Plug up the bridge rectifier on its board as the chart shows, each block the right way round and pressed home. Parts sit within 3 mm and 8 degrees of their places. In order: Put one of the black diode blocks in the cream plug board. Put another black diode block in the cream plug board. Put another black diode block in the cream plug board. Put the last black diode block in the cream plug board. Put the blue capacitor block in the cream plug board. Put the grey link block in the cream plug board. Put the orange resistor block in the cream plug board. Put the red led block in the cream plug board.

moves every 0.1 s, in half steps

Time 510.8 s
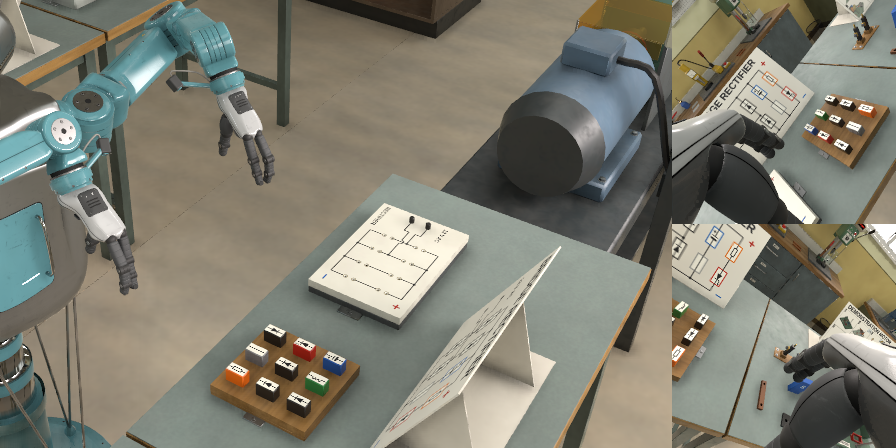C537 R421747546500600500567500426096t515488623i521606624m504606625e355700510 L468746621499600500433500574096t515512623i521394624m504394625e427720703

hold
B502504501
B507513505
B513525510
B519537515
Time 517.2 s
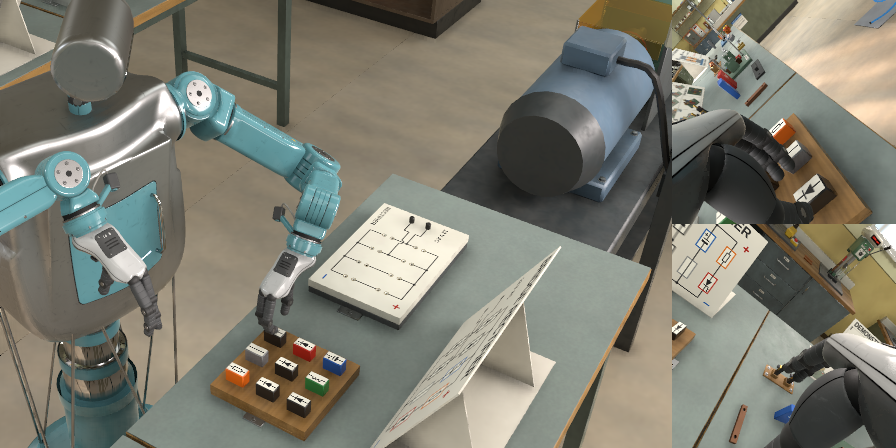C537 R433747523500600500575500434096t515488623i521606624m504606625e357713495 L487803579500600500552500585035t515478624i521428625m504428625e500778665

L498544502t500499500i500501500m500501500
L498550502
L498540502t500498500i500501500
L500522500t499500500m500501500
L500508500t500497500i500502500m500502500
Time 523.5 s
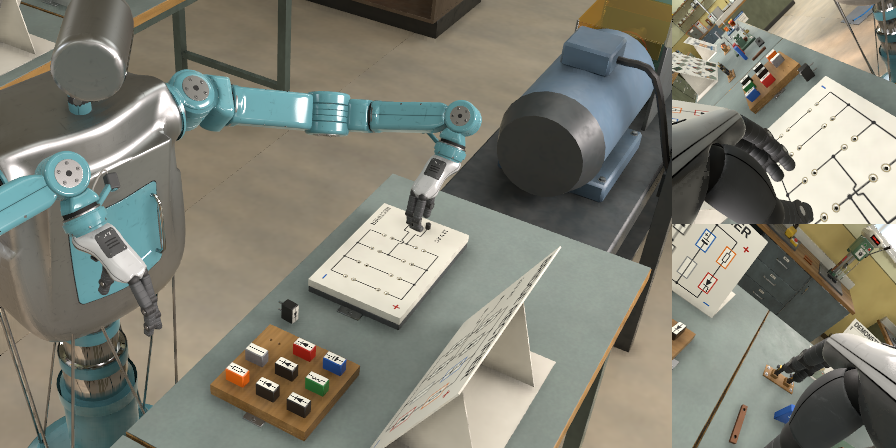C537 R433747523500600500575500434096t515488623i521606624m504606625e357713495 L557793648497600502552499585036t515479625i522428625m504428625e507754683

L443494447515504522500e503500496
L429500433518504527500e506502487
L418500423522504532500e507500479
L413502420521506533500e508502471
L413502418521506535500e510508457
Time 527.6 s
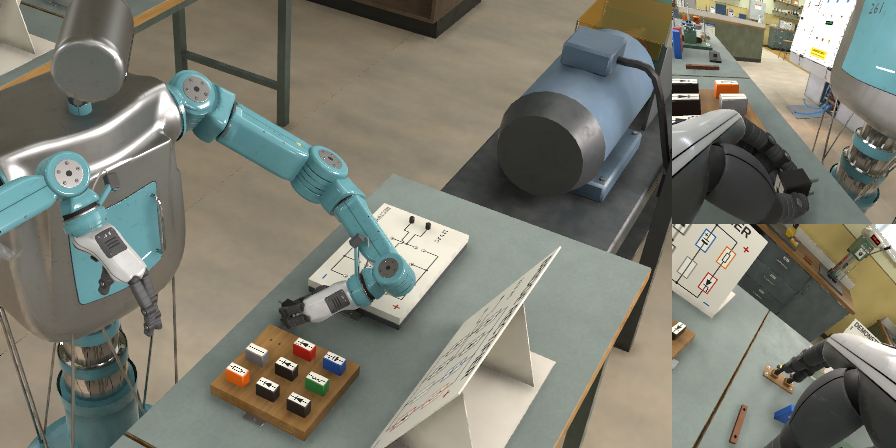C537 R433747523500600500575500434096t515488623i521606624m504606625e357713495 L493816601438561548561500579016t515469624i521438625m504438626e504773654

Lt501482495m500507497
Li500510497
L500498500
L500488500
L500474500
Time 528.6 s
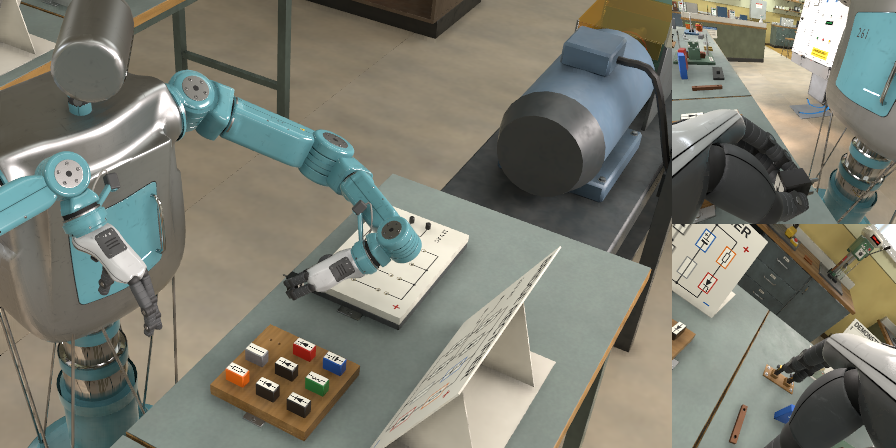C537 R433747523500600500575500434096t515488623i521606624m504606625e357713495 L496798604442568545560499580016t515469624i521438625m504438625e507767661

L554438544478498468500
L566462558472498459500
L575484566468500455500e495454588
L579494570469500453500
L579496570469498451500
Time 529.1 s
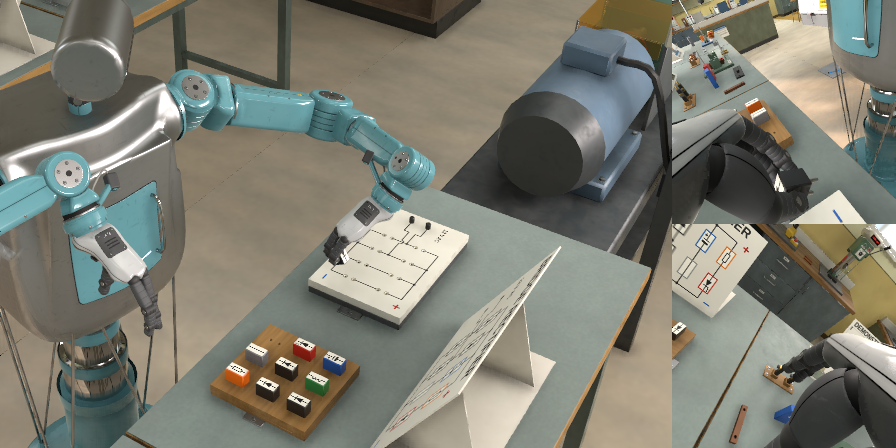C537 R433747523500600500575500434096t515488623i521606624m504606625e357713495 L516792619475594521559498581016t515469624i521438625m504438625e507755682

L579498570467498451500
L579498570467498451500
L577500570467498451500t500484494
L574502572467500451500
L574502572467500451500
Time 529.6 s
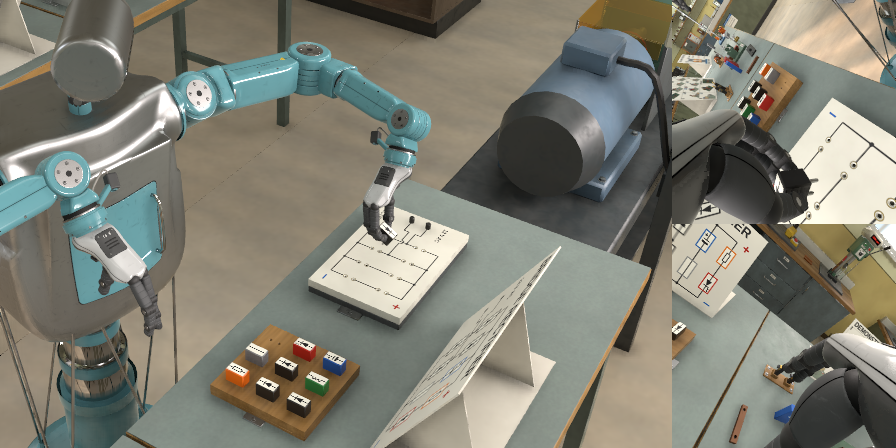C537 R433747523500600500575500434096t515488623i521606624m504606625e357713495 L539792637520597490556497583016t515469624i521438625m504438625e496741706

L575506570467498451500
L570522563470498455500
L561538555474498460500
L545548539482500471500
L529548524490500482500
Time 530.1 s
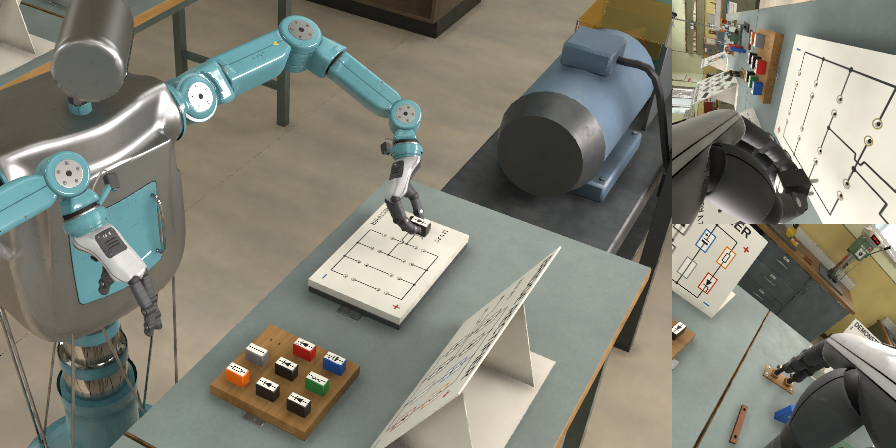C537 R433747523500600500575500434096t515488623i521606624m504606625e357713495 L556800651551581469554498584016t515469624i521438625m504438625e489730713

L513540510495500491500
L502528502
L498514498
hold
L500500500
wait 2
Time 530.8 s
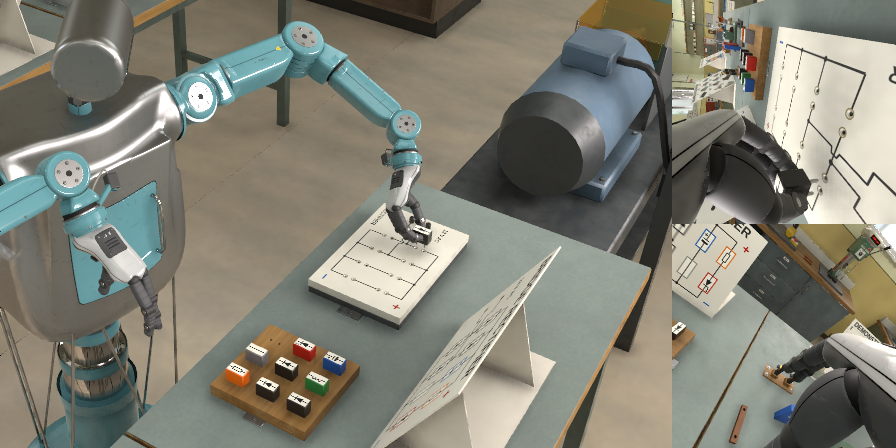C537 R433747523500600500575500434096t515488623i521606624m504606625e357713495 L557805651553579468554498584016t515469624i521438625m504438625e490733713

L500506500500500502500
L500510500499500504500
L500512500
L500510498
L498510498
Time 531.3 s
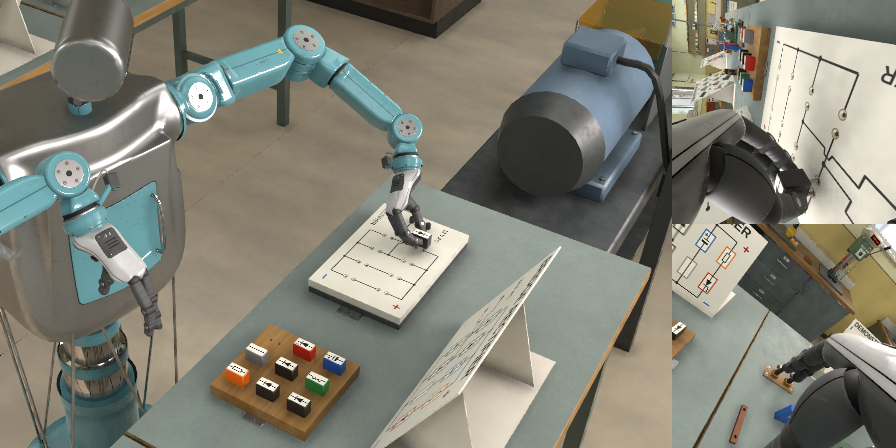C537 R433747523500600500575500434096t515488623i521606624m504606625e357713495 L557807651551580468554499584016t515469624i521438625m504438625e491735712

L500510500
hold
L500502500
hold
hold
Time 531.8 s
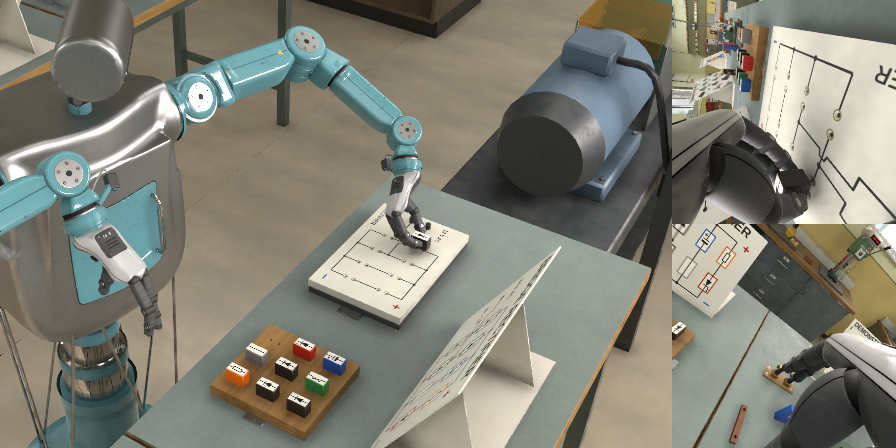C537 R433747523500600500575500434096t515488623i521606624m504606625e357713495 L557808651552580468554499584016t514469624i521438625m504438625e491735712

L500506500
L500514500
L500518500
L500516500
Lt501484496m501508497
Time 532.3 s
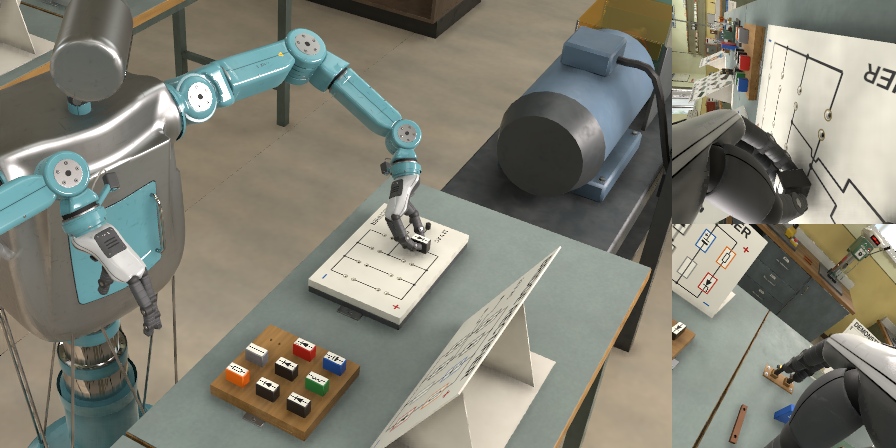C537 R433747523500600500575500434096t515488623i521606624m504606625e357713495 L557811651552579468554499584016t514469624i521438625m504438625e492737711

L500512500
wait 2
L500506500t501487496i500507498m500505498
L498502500t500496499i500502499m500502499
L498500498t500501500i500499500m500499500
L498498500t500501500m500499500
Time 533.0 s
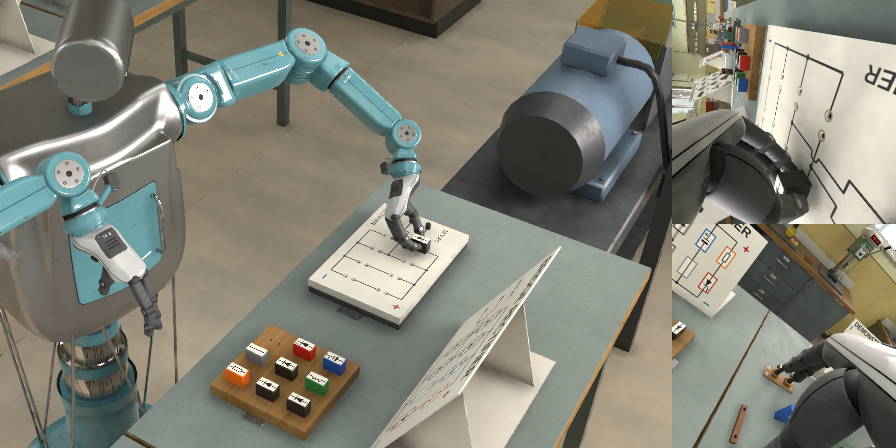C537 R433747523500600500575500434096t515488623i521606624m504606625e357713495 L557811651552580468554499584018t514471625i521438625m504438625e491736712

L491484503t500501500i500498500m500498500
L485468508t500502500i500497500m500497500
L482456511t500505500i500494500m500493500
L484456512t501506500i500494501m500493500
L491472507t501504500
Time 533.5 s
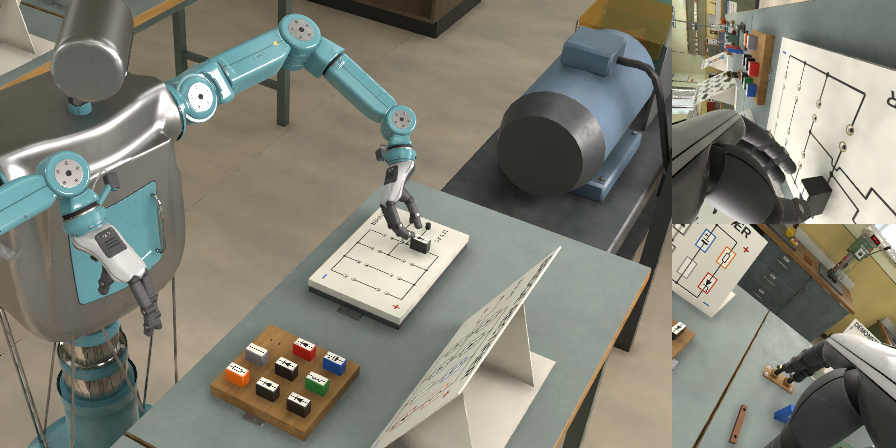C537 R433747523500600500575500434096t515488623i521606624m504606625e357713495 L553802653552580468554499584030t514476625i521432625m504431625e488729714

Li500498500
hold
L500500500i500499500
L500498500
L500486500i500499500e495506505
L500474498
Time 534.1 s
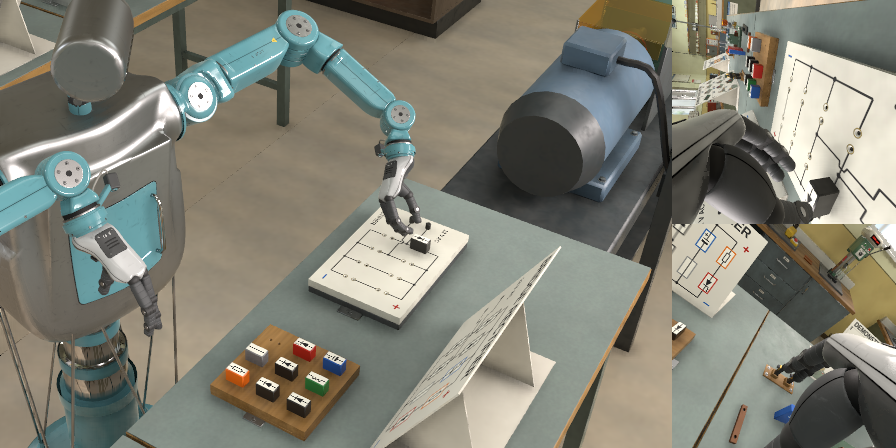C537 R433747523500600500575500434096t515488623i521606624m504606625e357713495 L553800653551580468554499584034t515478625i521429626m504429625e487728715

L494460489500500502500
L485454478501500504500
L472468455505500507500
L459488435506500511500
L450498418508500515500
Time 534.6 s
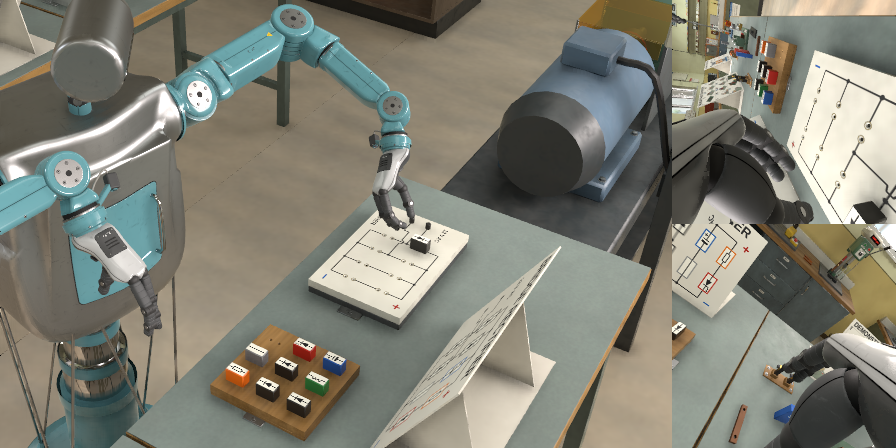C537 R433747523500600500575500434096t515488623i521606624m504606625e357713495 L547792644547583471554499584034t515478625i521429625m504429625e486726716

L445498407510500516500
L442498400510500516500
L440498400510498518500
L440500402510498518500
L442498402508498517500
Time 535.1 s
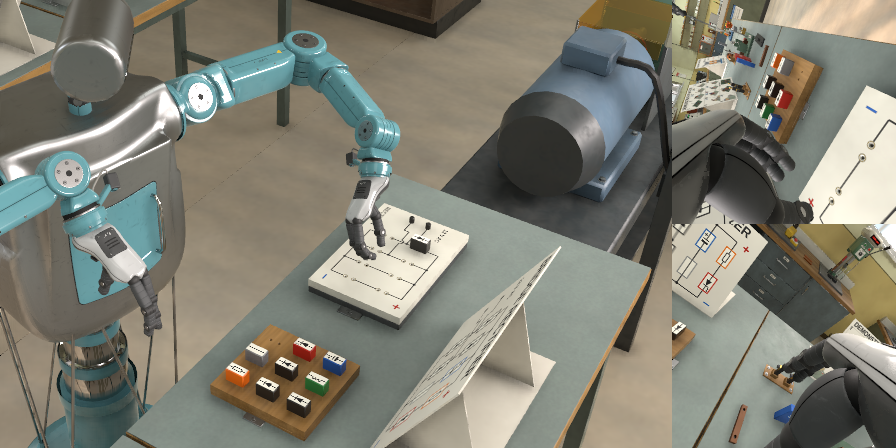C537 R433747523500600500575500434096t515488623i521606624m504606625e357713495 L532792621535591479554499584034t515478625i521429625m504429625e494739708

L444498403510498518500
L444498403510498516500
L442500400510498516500
L442500400510500518500
L442500402510500518500
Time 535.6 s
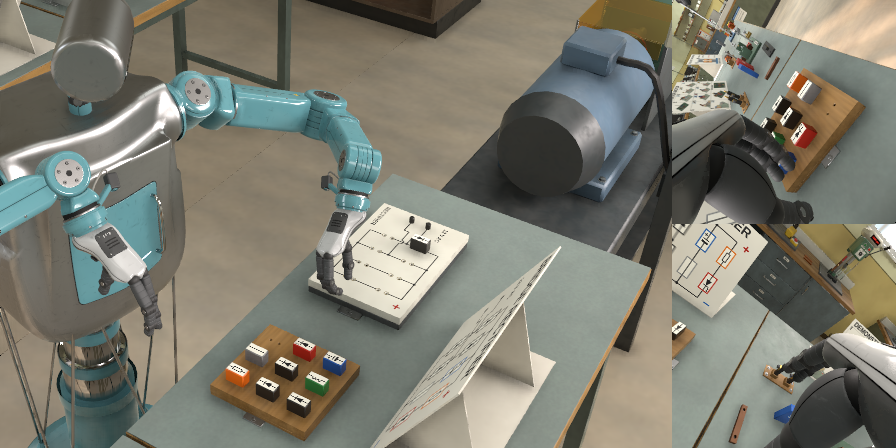C537 R433747523500600499575500434096t515488623i521606624m504606625e357713495 L514792592520597489553499585034t515478625i521429625m504429625e505759684

L439498404510498518500
L439498404510498516500
L443502405508500515500
L448510411508500515500
L455518425506500513500
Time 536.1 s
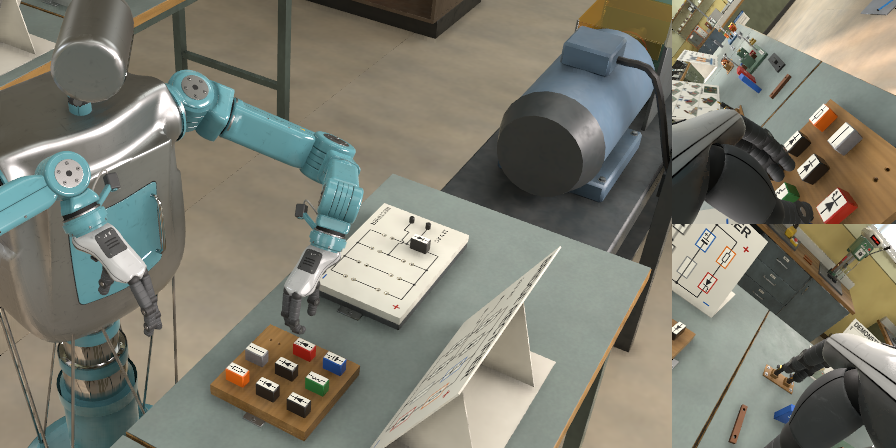C537 R433747523500600499575500434096t515488623i521606624m504606625e357713495 L498793567504600498552499585034t515478625i521429625m504429625e508766655

L467532449505500509500
L480542469
L492540485500500502500
L499528496
L500514500
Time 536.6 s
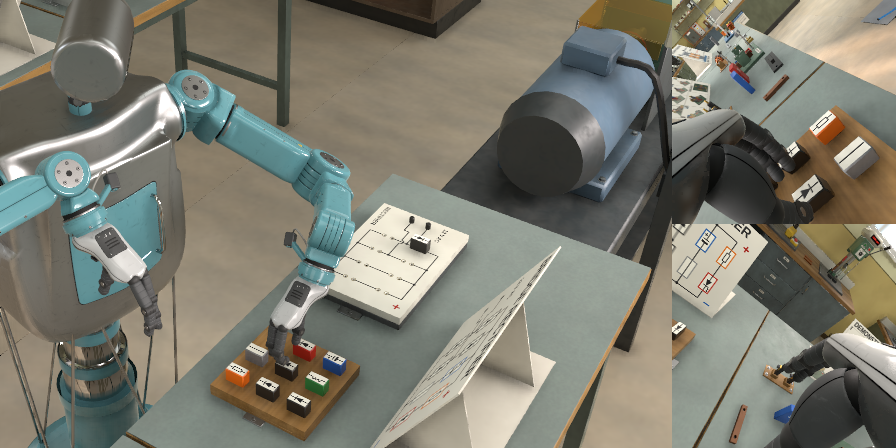C537 R433747523500600500575500434096t515488623i521606624m504606625e357713495 L493802559500600501552500585034t515478625i521429625m504429625e505770647

hold
hold
L498518498t500502500i500498500m500497500e500502502
L497538493t500500499i499500500m500499500
L497548495i500501500
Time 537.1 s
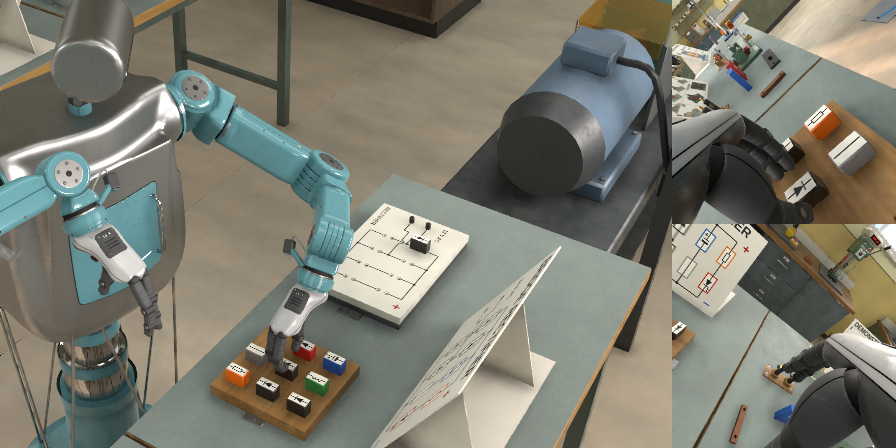C537 R433747523500600500575500434096t515488623i521606624m504606625e357713495 L492806558500600501552499585036t515479624i521428625m504427626e504771647

L496548497t500497500i500503500m500503500
L500534500t500496500m500501500
L500518500t500499500i500501500m500502500
Lt500497499i500503499m500502499
Lt500501500i501500500m500501500
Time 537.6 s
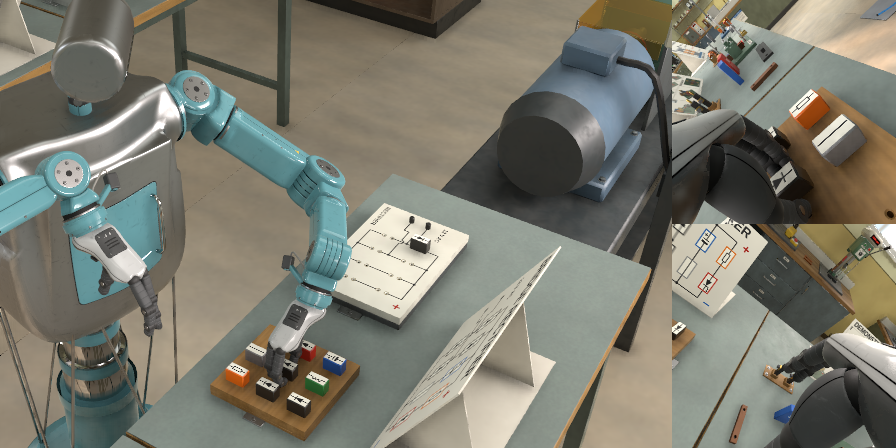C537 R433747523500600500575500434096t515488623i521606624m504606625e357713495 L492814558500600501552500585028t515475624i521432625m504431625e502774647

Lt500499500i500502500m500503500
Lt500498501i500503501m500504501
Li500504500m500505500
Lt500496500i500505500m500505500
Lt500495500i500506500m500506500
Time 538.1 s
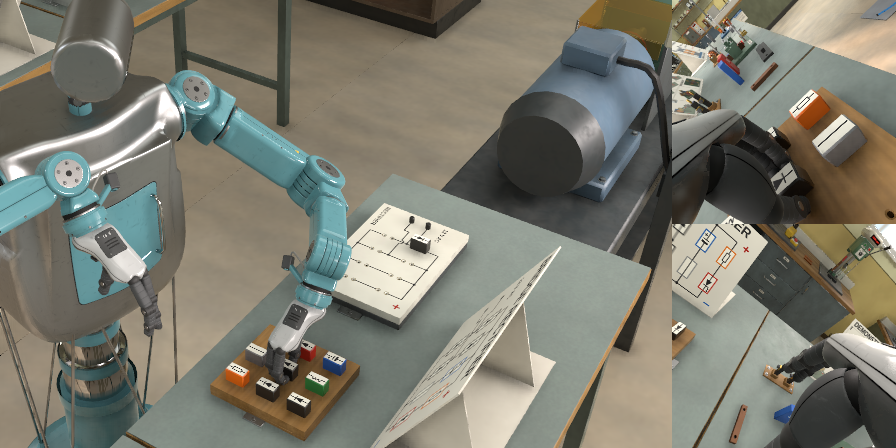C537 R433747523500600500575500434096t515488623i521606624m504606625e357713495 L492813558500600500552500585021t515472624i521436626m504436626e502774647

Lt500495500m500503500
L502502500t500496500i500500499m500500499
R500500500 L502502500t500495498i499505498m500503498
Lt501489497i499509497m500506498
Lt501484494i499513496m500508497
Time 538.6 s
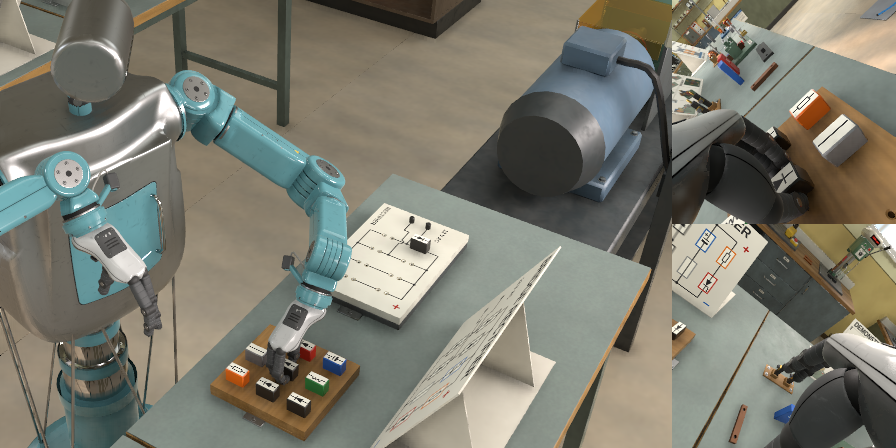C537 R433747523500600500575500434096t515488623i521606624m504606625e357713495 L492814558500600500552500585017t516469624i521438625m504438625e502774647

Lt501485495
Lt501484495
L502500500500498500500t501485495
L502496500
L502488500
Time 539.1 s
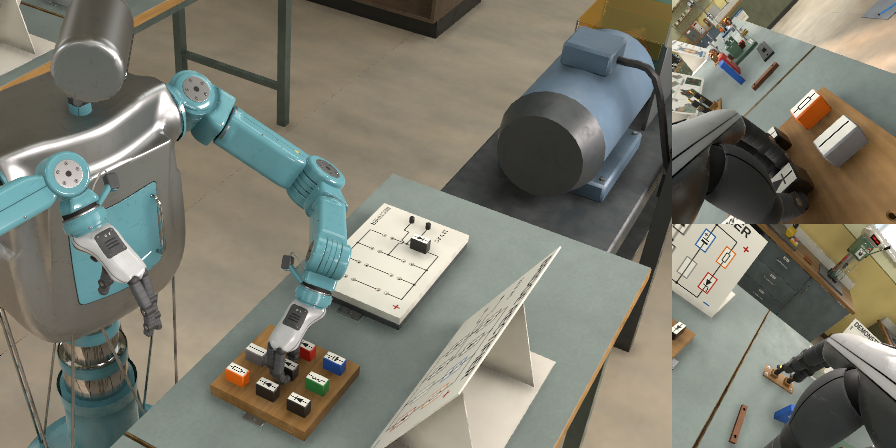C537 R433747523500600500575500434096t515488623i521606624m504606625e357713495 L492813558500600501552500586016t516469624i521438625m504438625e502774647

L502472500
L502458502
L501450506
L501450508
L501468504
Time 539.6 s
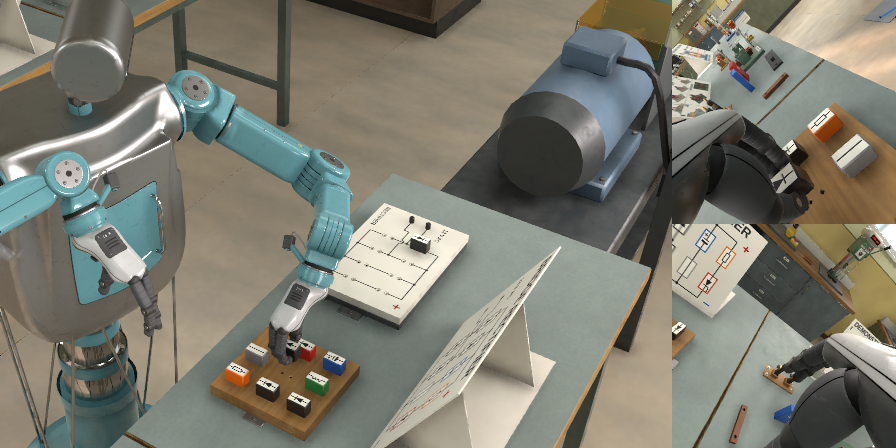C537 R433747523500600500575500434096t515488623i521606624m504606625e357713495 L493802559500600500551500586016t515469624i521438625m504438625e505770647

hold
hold
L500500500
L502496502
L505484509500492500500
L509470520500482500500
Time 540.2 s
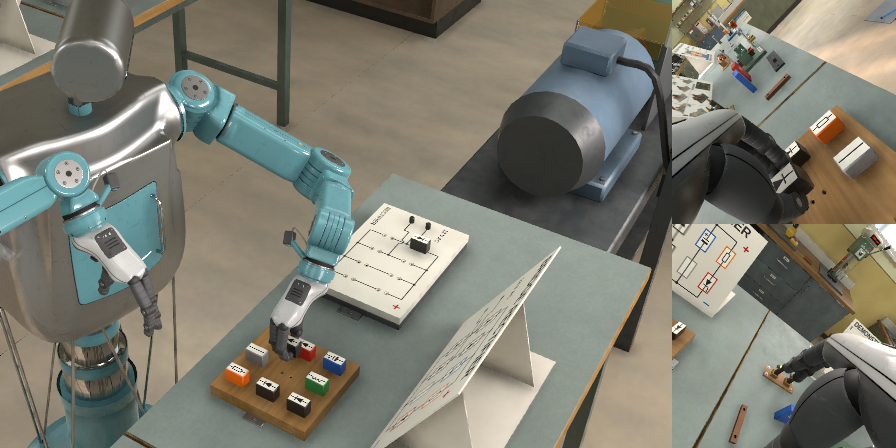C537 R433747523500600500575500434096t515488623i521606624m504606625e357713495 L493800560500600501549500587016t515469624i521438625m504438625e505769648

L520470539500466500500
L530480557500450500500
L536490570500436500500
L539496579500428500500
L540500585500426500500
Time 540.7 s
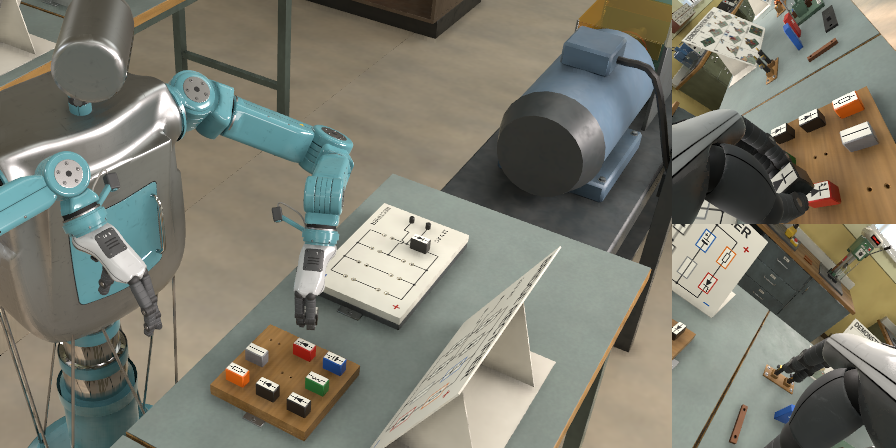C537 R433747523500600500575500434096t515488623i521606624m504606625e357713495 L501795576500600500502500600016t515469624i521438625m504438625e506767669

L540502585500426502500
L540500583500424502500
L542500583502424500500
L544500583502424500500t500484495m501506498
L542500585500424500500
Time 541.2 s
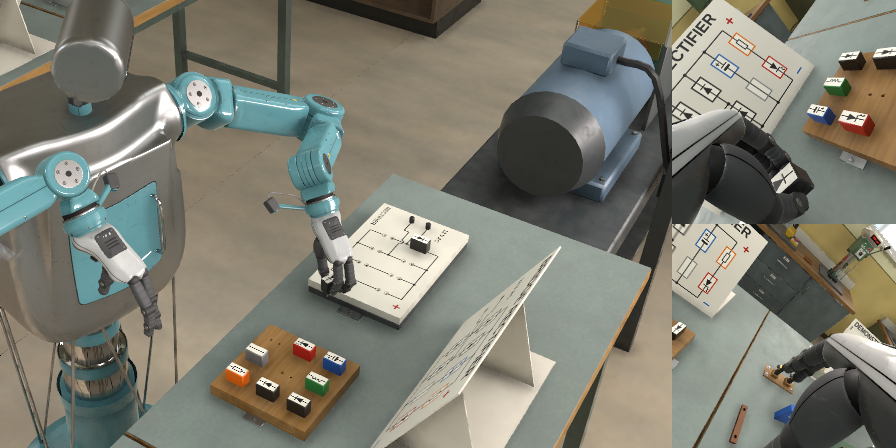C537 R433747523500600500575500434096t515488623i521606624m504606625e357713495 L513795599500600500437500577016t515469624i521438625m504438625e502761690

L540500585500424500500e487466545
L542500585502424500500
L542502585502424500500
L544502585500424500500
L542500585500424500500
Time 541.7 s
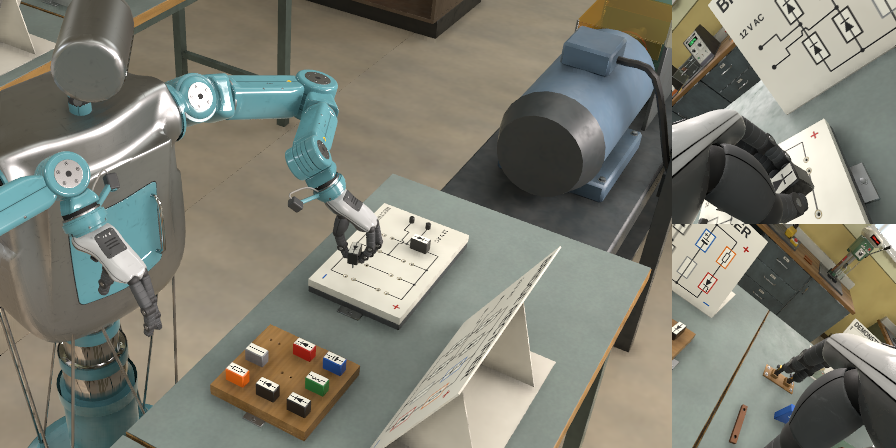C537 R433747523500600500575500434096t515488623i521606624m504606625e357713495 L524795622500600499401500517016t515469624i521439625m504438625e499753700

L542500583502424500500
L540502583502424502500
L540502585502424502500
L540500587502424500500
L540498585502424500500
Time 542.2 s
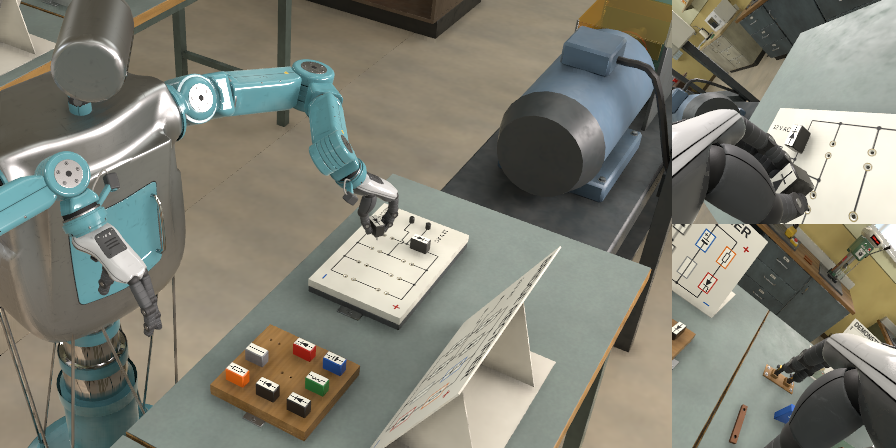C537 R433747523500600500575500434096t515488623i521606624m504606625e357713495 L534795642500600499411499455016t515469624i521439625m505438625e497749703

L537506576502432500500
L533516566500442500500
L522530546500458500500
L512538528502474500500
L506544513
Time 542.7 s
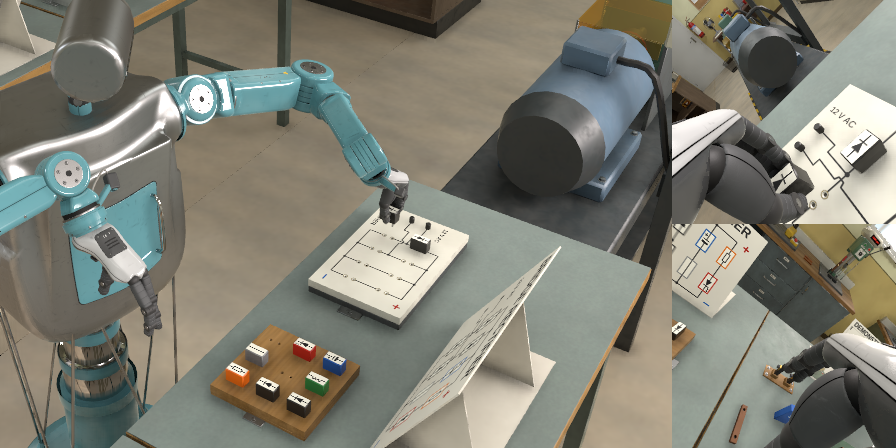C537 R433747523500600500575500434096t515488623i521606624m504606625e357713495 L543800660500600499447500415016t515469624i521439625m505438625e497750703

L502540502500498500500
L498524498
hold
L500500500
hold
L502500500
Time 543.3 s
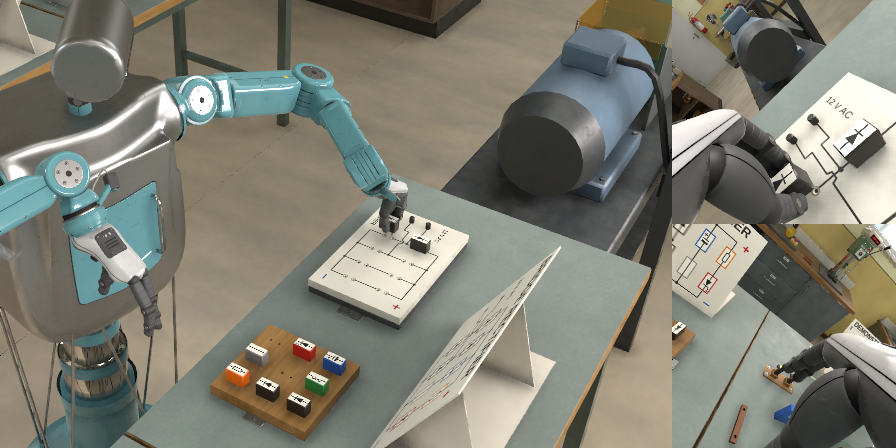C537 R433747523500600500575500434096t515488623i521606624m504606625e357713495 L543806660500600499448499414016t515469624i521439625m505438625e497752703

L502504498500496500500
L501510496500494500500t502484495i500511497
L500514498
L500516500
L500510500
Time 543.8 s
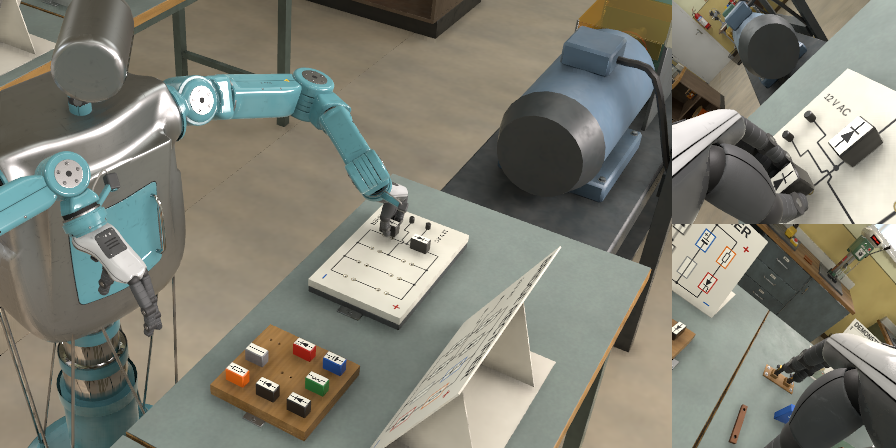C537 R433747523500600500575500434096t515488623i521606624m504606625e357713495 L543809660500600499450500413016t515469624i521439626m505438625e497754702

L500504500
hold
hold
L500510500t502482494i499512496
L500520498t503480493i499513495m500508497
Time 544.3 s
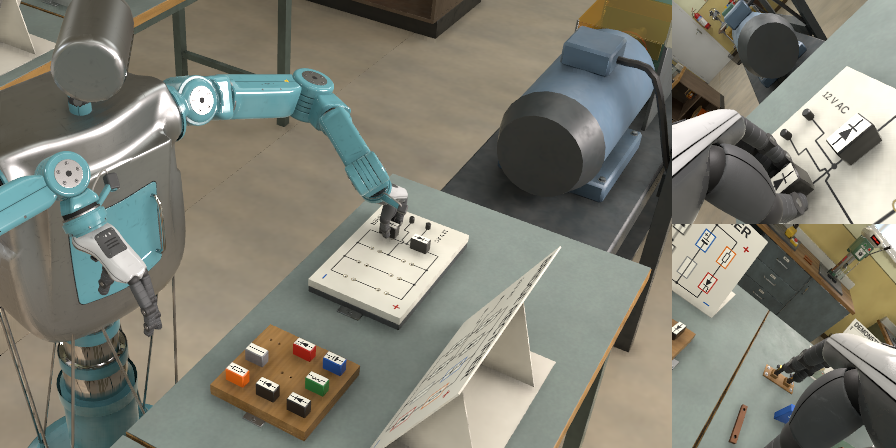C537 R433747523500600500575500434096t515488623i521606624m504606625e357713495 L543810660500600499450500413016t515469624i521439626m505438625e497755702

L500520498
L500512498e502498498
L500512498
hold
Lm500507498
hold
Lt503485495i500510497m500505498
L500508498t501495499i500503499m500502499
L500504498t500501500i500499500m500499500
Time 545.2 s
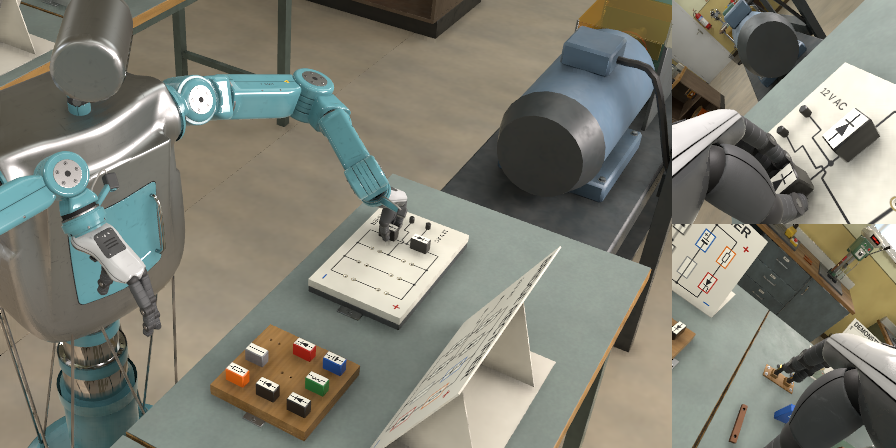C537 R433747523500600500575500434096t515488623i521606624m504606625e357713495 L543811660501600500451500413016t515470624i521439625m504438625e497754702

L502502498t500501500i500499500m500499500
L500496498t500502500i500498500m500498500
L500478498t500502500i500497500m500498500
L500458498t500505500i500493500m500493500
L496452489500508500500t500505500i500493500m500493500
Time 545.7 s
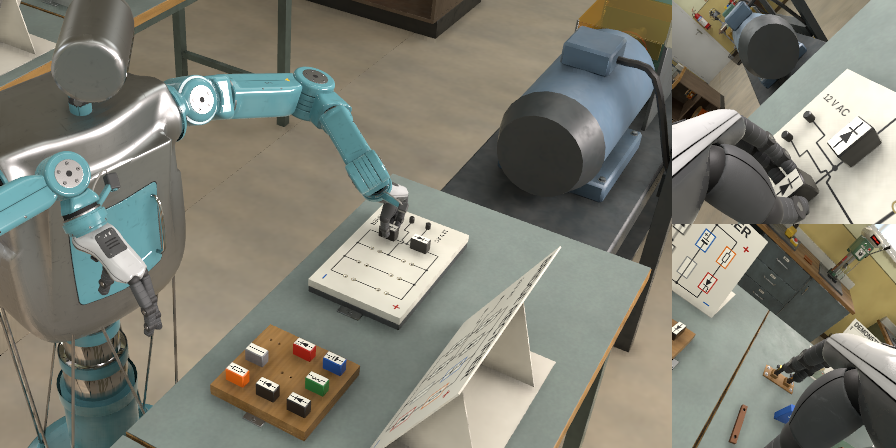C537 R433747523500600500575500434096t515488623i521606624m504606625e357713495 L543807659500600499450500413024t514473624i521434625m504434625e497753702

L491458476500518500500t501504500
L485468453500534500500
L476478432500550500500
L467490412500564500500
L462498399500572500500
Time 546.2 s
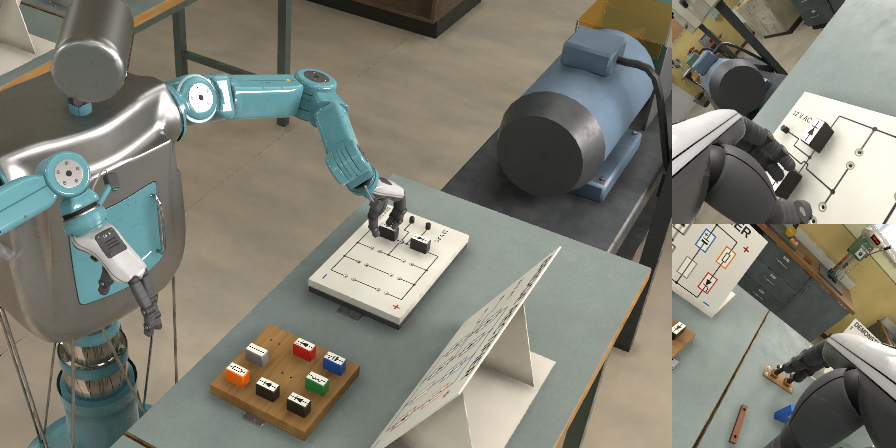C537 R433747523500600500575500434096t515488623i521606624m504606625e357713495 L538799645500600499422500438033t515477624i521429625m504428625e499754699

L463502395500576500500
L465500398500576500500
L465500398500576502500
L463500395498576502500e511516467
L463500397498576500500e511514467
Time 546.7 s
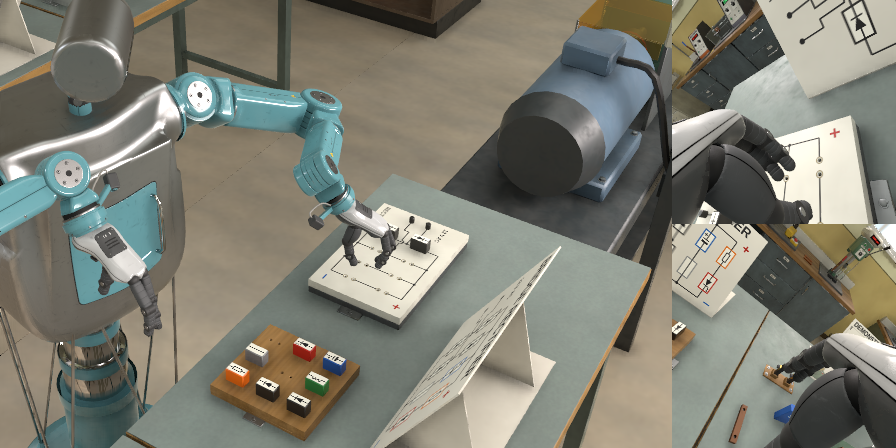C537 R433747523500600500575500434096t515488623i521606624m504606625e357713495 L528799617500600500400500504033t515477624i521429625m504428625e502761691

L464500400498576500500e511514465
L464502400500576502500
L465502398500576502500
L465500398498576502500
L465500398498576502500
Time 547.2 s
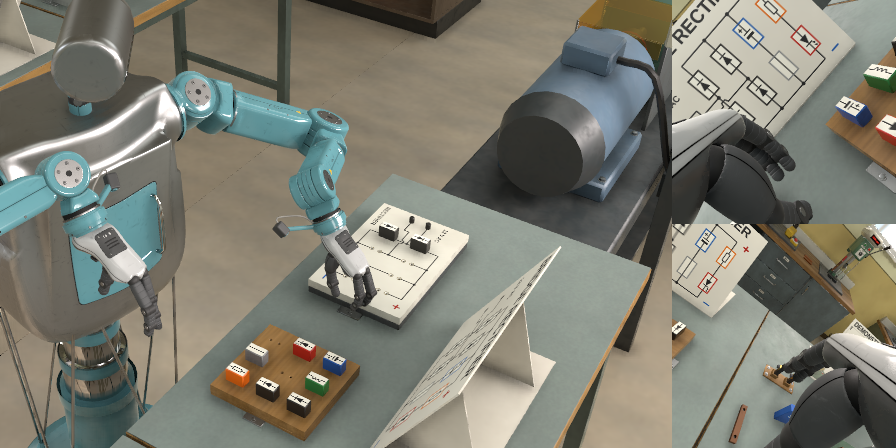C537 R433747523500600500575500434096t515488623i521606624m504606625e357713495 L518799589500600501428499569033t515477624i521429625m504428625e505765678

L465502398498576502500
L465502398498576502500
L465500398498576500500
L465498398498576500500
L465500398500576502500
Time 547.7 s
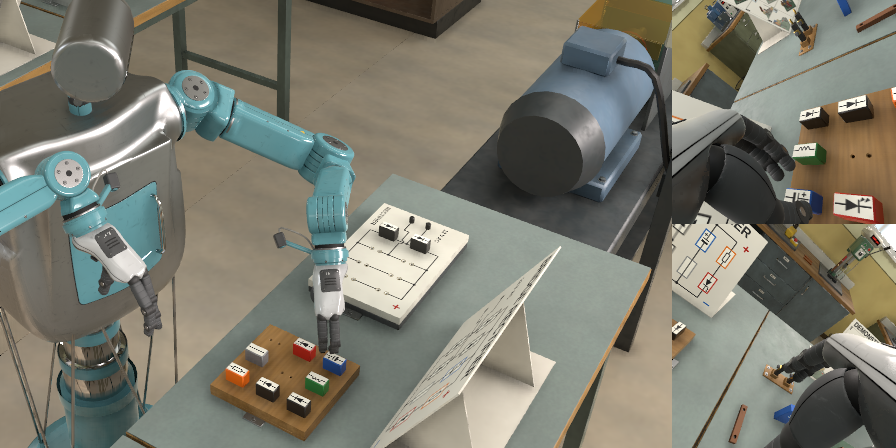C537 R433747523500600499575500434096t515488623i521606624m504606625e357713495 L508799561500600501491499600033t515477624i521429625m504428625e507767655

L467502398500574502500
L469504408498568500500
L473506423498558500500
L480514446498542500500
L487518468498526500500
